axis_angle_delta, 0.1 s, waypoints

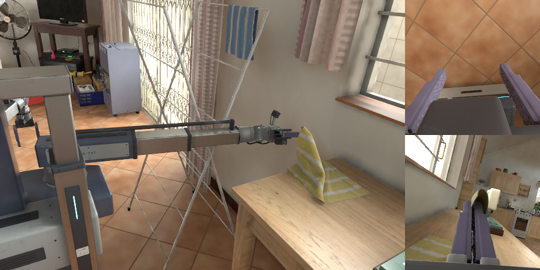R -327 -948 900, -93 -9 37, -3 99 16, 2. L 654 -42 577, 0 0 -100, 0 -100 0, 80. Camera -990 -148 1343, 78 -45 -43, -47 -88 5

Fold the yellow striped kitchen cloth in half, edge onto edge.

right position: 1.2 8.8 1.5; rotation: -0.96 0.09 0.27 28.2; gripper: 0.0
left position: 0.0 0.0 -0.1; rotation: -0.94 0.35 0.07 0.1
